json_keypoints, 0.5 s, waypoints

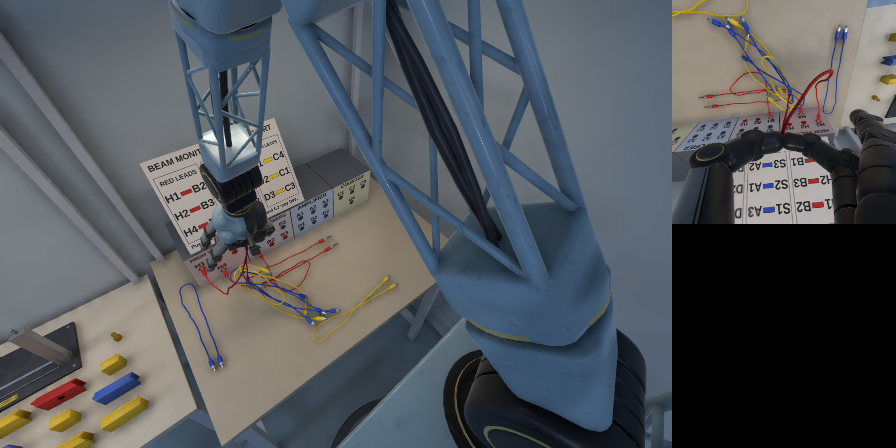R 665 88 335, 27 0 -96, 23 97 6, 0, tips 0 -12 158, 30 95 177, 0 7 161, -30 95 177. Camera 142 217 952, 51 -42 -75, -64 -77 0
{"arm": {"points": [632.9, 88.1, 450.8, 662.7, 78.3, 334.6, 667.3, 97.8, 335.9], "thumb": [0.0, -12.4, 158.2], "index": [30.3, 94.6, 176.5], "middle": [0.0, 6.6, 160.9], "ring": [-30.3, 94.7, 176.6]}}

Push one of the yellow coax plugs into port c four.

{"arm": {"points": [628.8, 88.4, 508.3, 658.9, 79.1, 392.1, 663.6, 98.6, 393.5], "thumb": [0.0, 4.0, 147.3], "index": [30.3, 94.7, 176.6], "middle": [0.0, -18.6, 141.4], "ring": [-30.3, 95.2, 175.9]}}
